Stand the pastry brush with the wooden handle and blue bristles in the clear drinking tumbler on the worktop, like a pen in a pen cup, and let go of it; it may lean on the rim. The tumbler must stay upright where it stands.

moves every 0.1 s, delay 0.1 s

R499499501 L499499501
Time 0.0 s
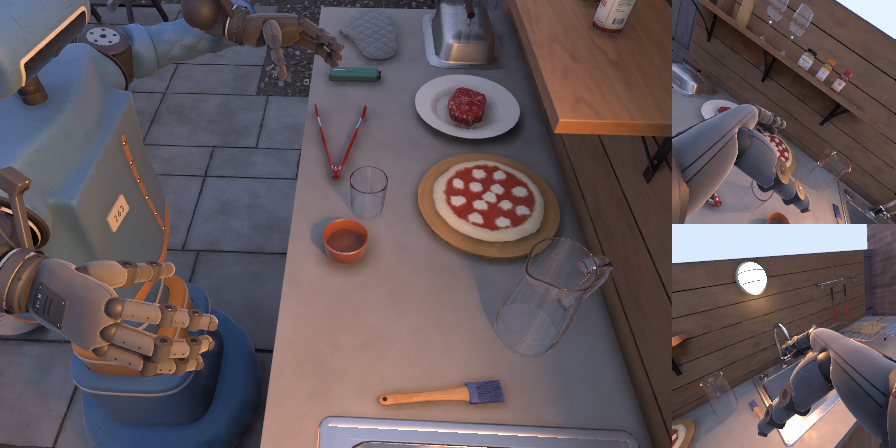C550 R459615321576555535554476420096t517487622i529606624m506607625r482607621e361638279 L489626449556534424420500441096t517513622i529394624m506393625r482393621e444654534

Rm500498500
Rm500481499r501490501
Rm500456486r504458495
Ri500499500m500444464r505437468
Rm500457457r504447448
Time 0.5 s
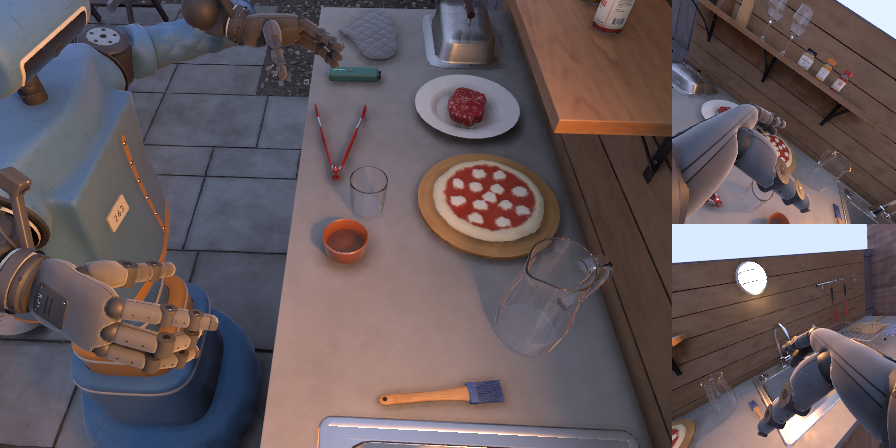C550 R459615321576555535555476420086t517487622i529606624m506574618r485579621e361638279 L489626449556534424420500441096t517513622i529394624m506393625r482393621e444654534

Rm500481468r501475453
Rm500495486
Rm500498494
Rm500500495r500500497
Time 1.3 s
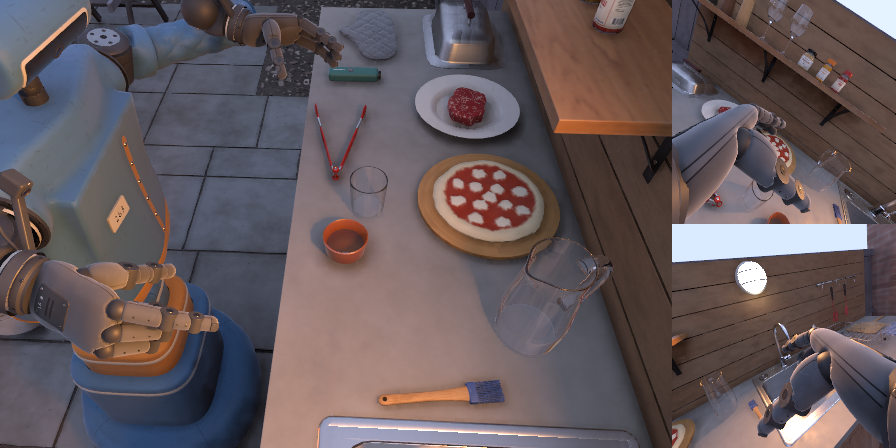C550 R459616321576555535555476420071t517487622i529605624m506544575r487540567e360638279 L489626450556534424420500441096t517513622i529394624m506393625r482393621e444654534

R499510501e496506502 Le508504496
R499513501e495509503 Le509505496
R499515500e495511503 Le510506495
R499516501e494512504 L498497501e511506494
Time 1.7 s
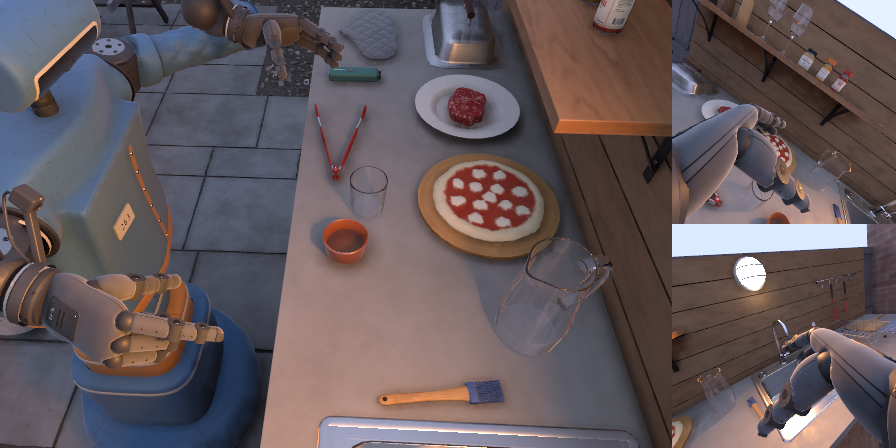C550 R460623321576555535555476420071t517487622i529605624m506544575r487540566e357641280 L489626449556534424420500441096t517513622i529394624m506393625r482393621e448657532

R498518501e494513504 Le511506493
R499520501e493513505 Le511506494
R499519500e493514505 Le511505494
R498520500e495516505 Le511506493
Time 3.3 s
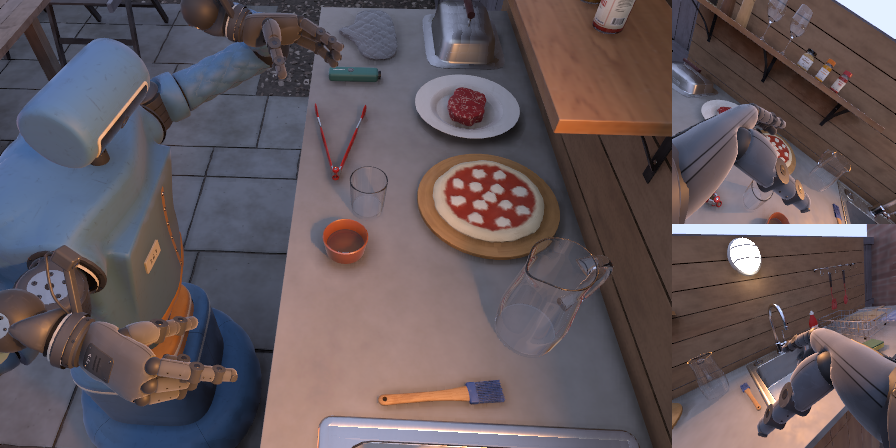C550 R459646321576555535554476420071t517487622i529605624m506544575r487540566e347659289 L489625449556534424420500441096t517513622i529394624m506393625r482393621e461662523

hold
R510502499501500500500t500504501i499491501
R520504498502502501500t500509502i499486502
R521505498507506502500t500511501i499484497
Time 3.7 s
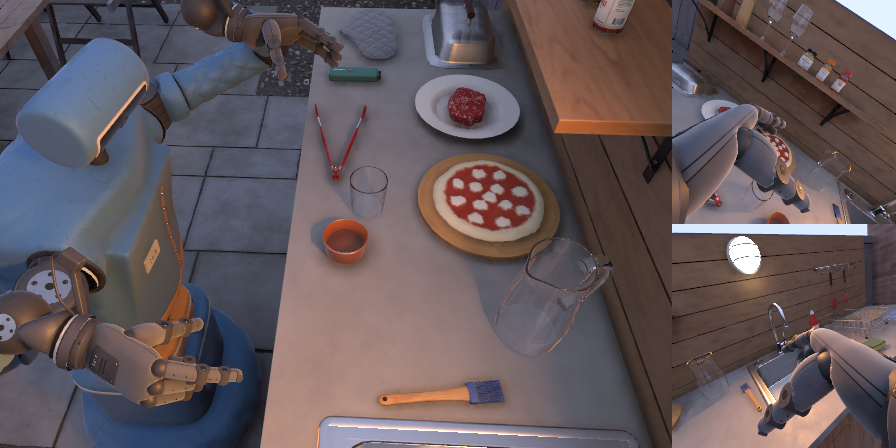C550 R462647321576555536554477419066t517489623i528600624m506544575r487540566e348658288 L489626449556534424420500441096t517513622i529394624m506393625r482393621e461662523

R515504499512510502500t500512500i499487492
R512503500514511502500t500511495i499488486
R512503501514512503500t500513489i500494491
R513504501514512503500t500512485i500497493
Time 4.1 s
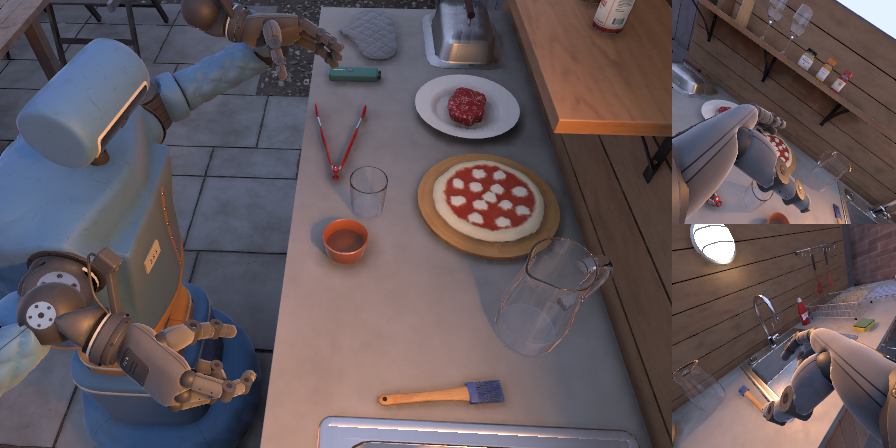C550 R470649320579551534543494410041t517505621i527580614m506544575r487540566e361655283 L489626449556534424420500441096t517513622i529394624m506393625r482393621e461662523

R514505501515511503500t500508494i500499500e520478503
R514505502515511503500t500506502i499491496m500500498r500501498e514470508
R514505503514511503500t500501497i500498498m500499500r500501500
R515506503514511503500t500503498i500497499m500499500
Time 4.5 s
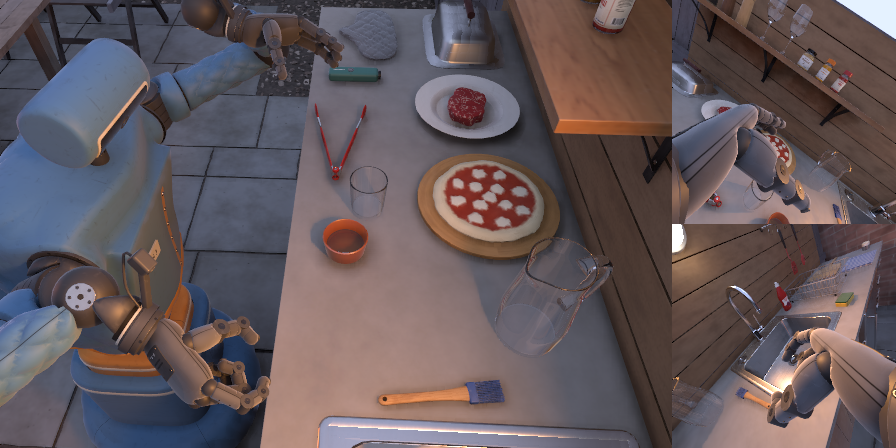C550 R477651320582548531526517405027t517516614i526575610m506544574r487540565e370646284 L489626449556534424420500441096t517513622i529394624m506393625r482393621e461662523

R516506502514512503500t500499495i500504500m500500501r500500501
R516506502514512503500
R516506503514511503500t500498498
R516506503514511503500
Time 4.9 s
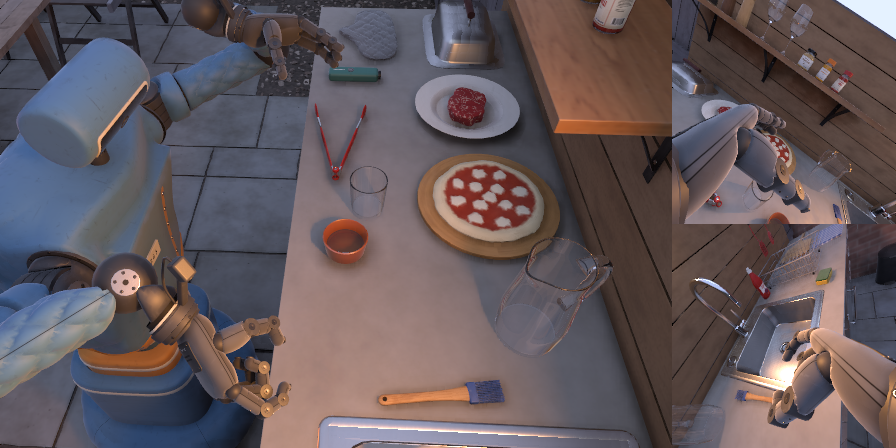C550 R485655321585546525505540409028t517515609i527577609m506544575r487541566e379631291 L489626449556534424420500440096t517513622i529394624m506393625r482393621e460662523

R517507503514511502500
R517507504514511502500
R517507504514511503500
R517507504515511503500
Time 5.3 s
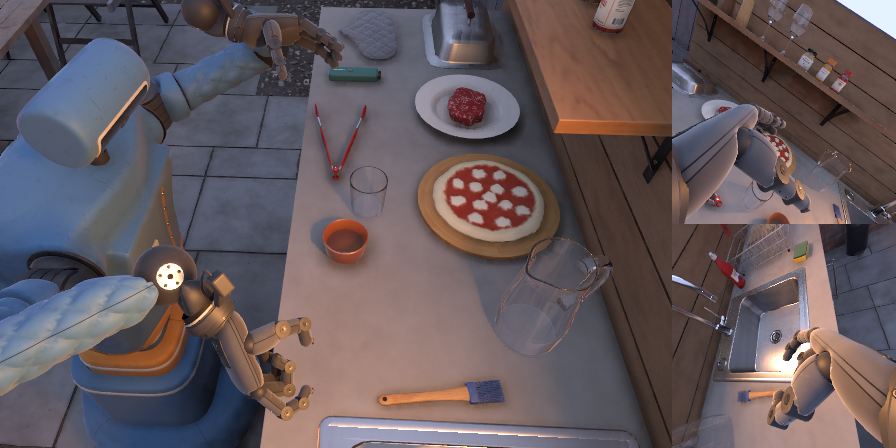C550 R493658322587545521490557418029t517515608i527578609m506544575r487541566e386625295 L489626449556534424420500441096t517513622i529394624m506393625r482393621e460662523

R517508504515512503500
R517508505514512503500
R518509505514511503500
R518508505514511503500
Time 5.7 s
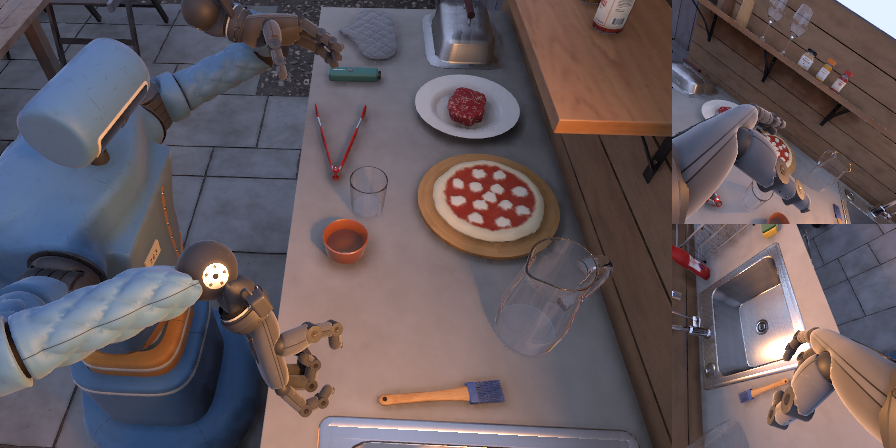C550 R502663324588545514472574439029t517515608i527578609m506544575r487541566e398620301 L489626450556534424420500441096t517513622i529394624m506393625r482393621e460662523

R517509504514511503500
R517509505514511502500e527508502
R518509505514511502500e528512500
R518509504514511503500
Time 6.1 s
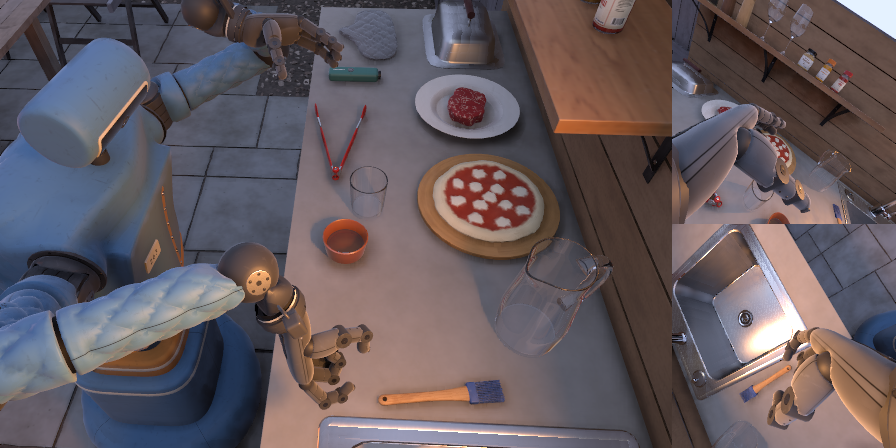C550 R509667326588546509461582459029t517515608i527578609m506544575r487541566e406621302 L489626450556534424420500441096t517513622i529394624m506393625r482393621e461662523

R518508505514511503500
R517509506514511502500e524508505
R517510506515511502500e525514501
R517510504515511503500e525514502
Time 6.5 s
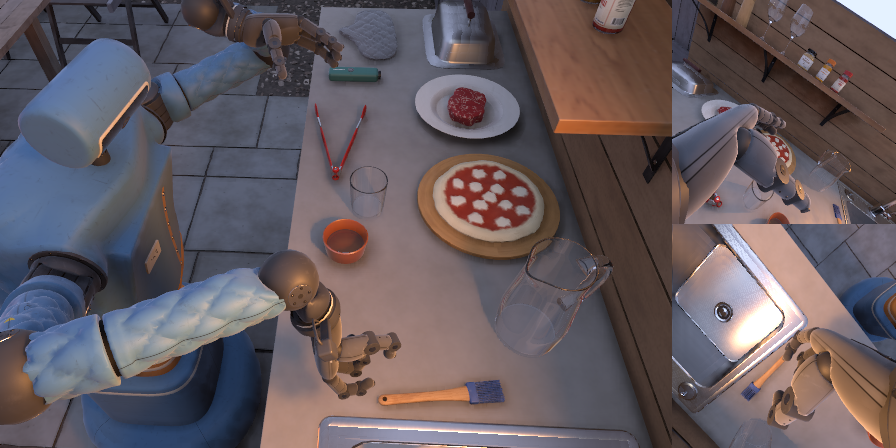C550 R518672328587549505452587485029t517515608i527578609m506544575r487541566e416624304 L489626450556534424420500441096t517513622i529394624m506393625r482393621e461662523

R517509504514511503500e523511505
R517509505514511503500
R517510506514511503500
R517510505514512502500
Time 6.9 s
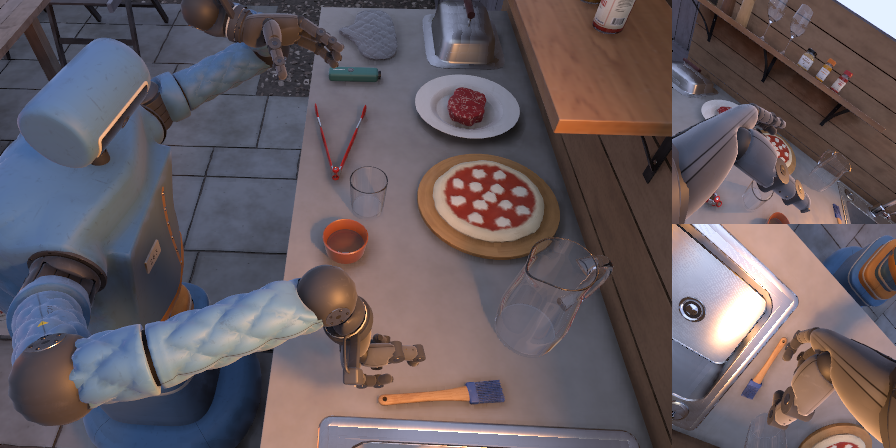C550 R526677329585553501448584513029t517515608i527578609m506544575r487541566e426629306 L489626449556534424420500441096t517513622i529394624m506393625r482393621e460662523

R516509505514512502500
R516509505514511502500
R516509504514511503500
R515509504515511503500
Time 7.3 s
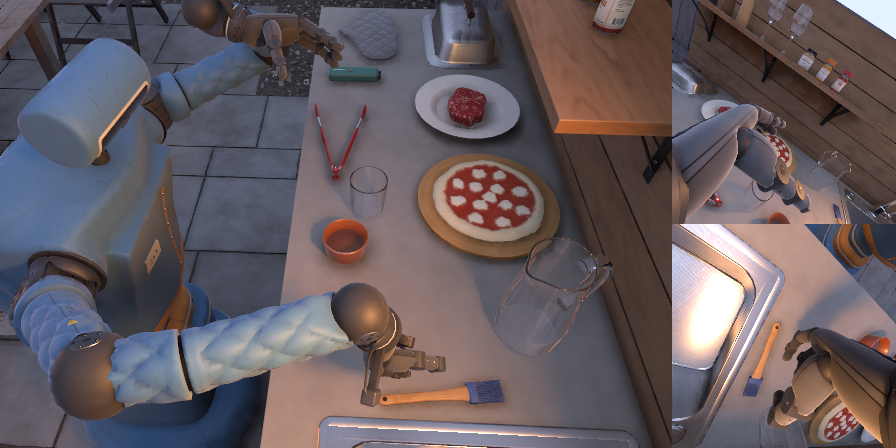C550 R534682331582557497449576540029t517515608i527578609m506544575r487541566e433633308 L489626450556534424420500441096t517513622i529394624m506393625r482393621e460662523

R515509504515511502500
R515509503514511502500
R514509504514511503500
R514509504514511503500
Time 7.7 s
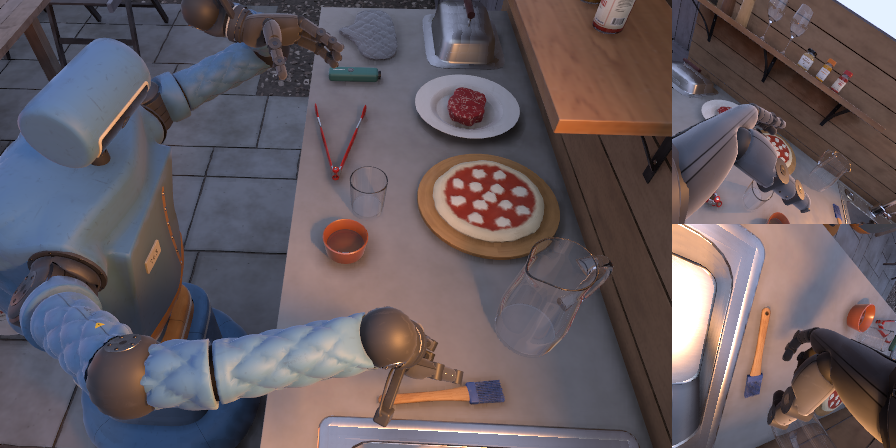C550 R541686333579561497455562564029t517515608i527578609m506544575r487541566e440639311 L489626449556534424420500441096t517513622i529394624m506393625r482393621e460662523

R514509503514512502500
R513508503514512502500
R512508503514511503500
R511508503514511503500
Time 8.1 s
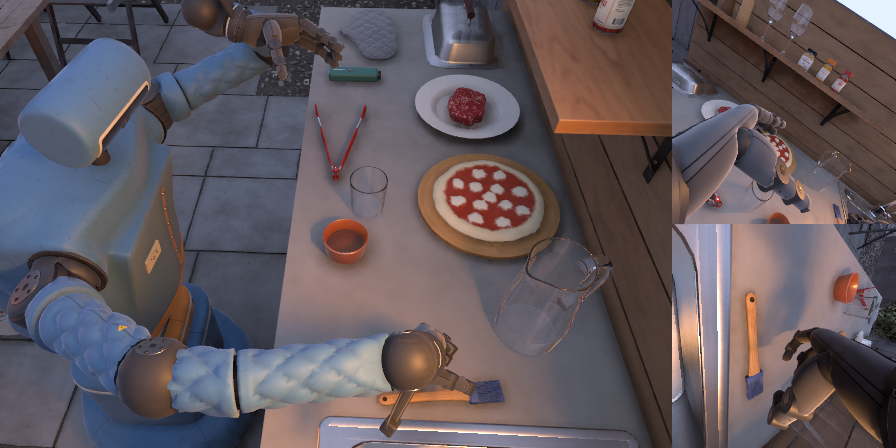C550 R547691334575566496465545583029t517515608i527578609m506544575r487541566e446646313 L489626449556534424420500441096t517513622i529394624m506393625r482393621e460662523

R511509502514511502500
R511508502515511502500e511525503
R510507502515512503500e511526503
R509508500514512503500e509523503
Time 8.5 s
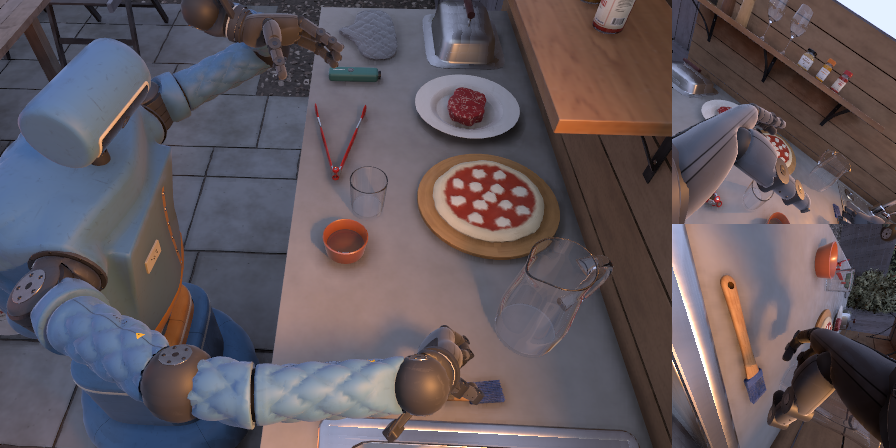C550 R553695335572570499479523595029t517515608i527578609m506544575r487541566e450653315 L489626450556534424420500441096t517513622i529394624m506393625r482393621e461662523

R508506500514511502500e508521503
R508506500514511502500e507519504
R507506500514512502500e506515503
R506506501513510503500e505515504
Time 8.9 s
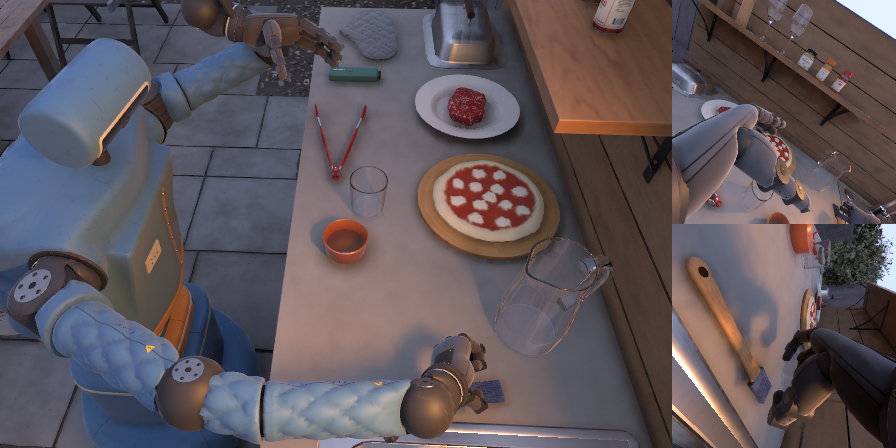C550 R557699335569573502496501600029t517515608i527578609m506544575r487541566e452662314 L489626449556534424420500441096t517513622i529394624m506393625r482393621e461662523

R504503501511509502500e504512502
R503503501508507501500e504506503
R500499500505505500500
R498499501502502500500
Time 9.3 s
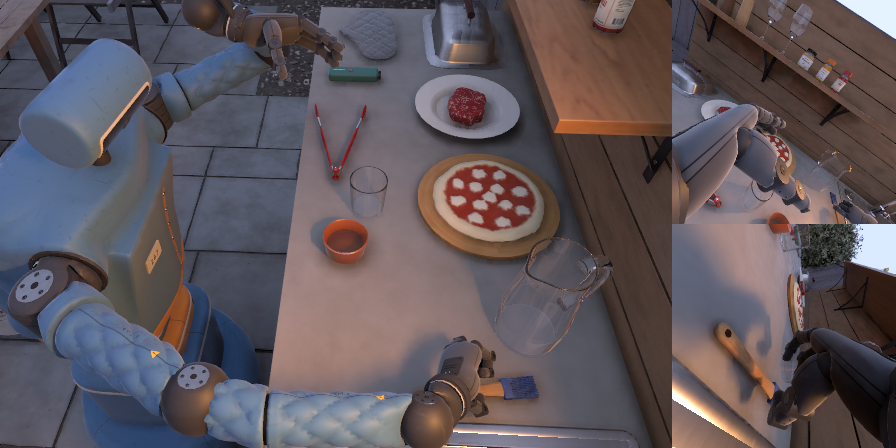C550 R560701335567574504509486599029t517515608i527578609m506544575r487541566e452665314 L489626449556534424420500441096t517513622i529394624m506393625r482393621e461662523

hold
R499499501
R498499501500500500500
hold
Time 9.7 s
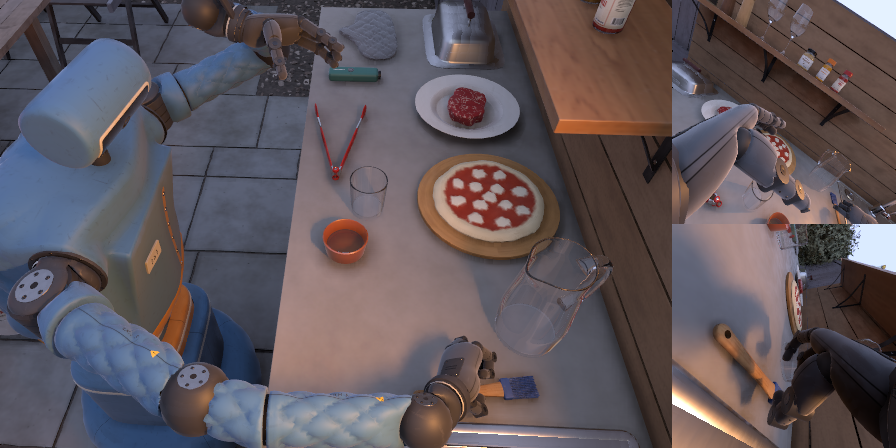C550 R560702335567574505509485598029t517515608i527578609m506544575r487541566e453665314 L489626449556534424420500441096t517513622i529394624m506393625r482393621e461662523

R497500499
R496502499
R495504500
R495504500
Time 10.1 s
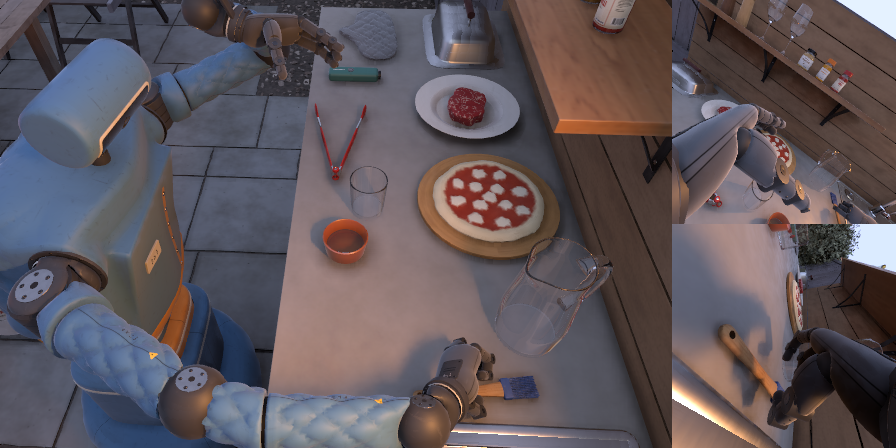C550 R559703335567574505510485598029t517515608i527578609m506544575r487541566e452665313 L489626450556534424420500441096t517513622i529394624m506393625r482393621e461662523

R496503500
R496503500
R496503500
R497504500
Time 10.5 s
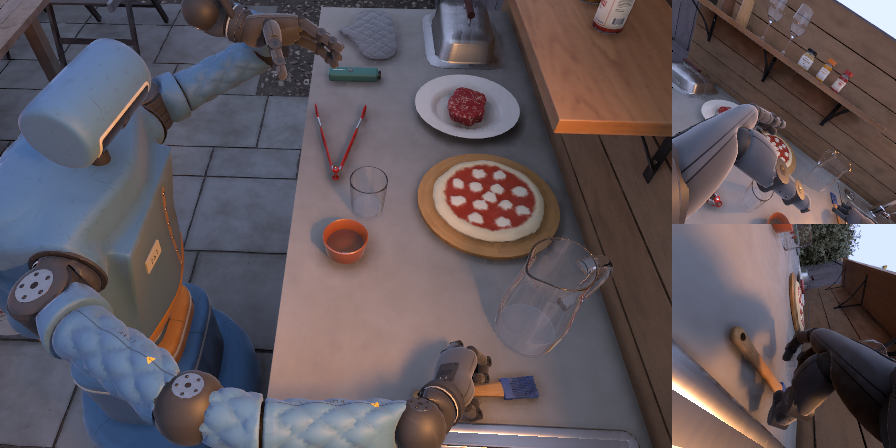C550 R558705334567574505510485598029t517515608i527578609m506544575r487541566e451666311 L489626449556534424420500441096t517513622i529394624m506393625r482393621e461662523

R498504501
R498503501e505502505
R498503501e504500506
R498503501
